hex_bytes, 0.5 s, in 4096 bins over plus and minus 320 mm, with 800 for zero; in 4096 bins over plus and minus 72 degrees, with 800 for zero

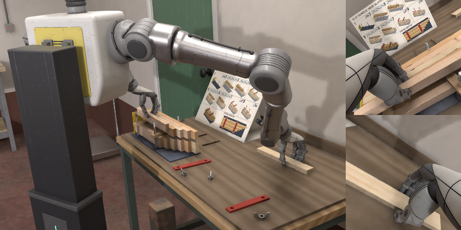R 399 687 1449, -5 99 9, 87 0 50, 40, tips 14 23 134, 24 78 135, 6 79 136, -11 79 132. L -145 570 1790, 6 99 -11, -89 0 -46, 13, tips 16 -35 134, 24 -64 135, 7 -64 135, -12 -64 131. Base. Camera 716, -2 31 95, 100 8 0

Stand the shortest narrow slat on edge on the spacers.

7FD8008028008008009E58008008008008008008008008008008008007F58108239B47F8830FFF8007FA800800800800800800800800800800800800800
